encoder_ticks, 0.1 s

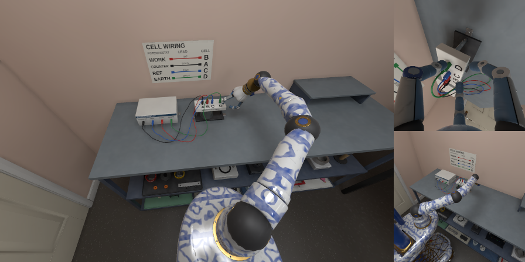R joints 52 72 74 61 140 -62 14, 707 -126 148, 37 43 -82, -91 33 -24, 50, tips 0 -35 146, 26 15 145, -29 17 146. Torso joints 587. Base. Camera 17 143 727, 64 -7 -77, -11 -99 0
2637,2866,2894,2738,3639,1344,2202,50,0,-35,146,26,15,145,-29,17,146,587,0,0,2048

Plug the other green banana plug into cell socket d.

2739,2824,2925,2839,3659,1336,2202,66,0,-41,146,35,20,147,-35,21,146,587,0,0,2048
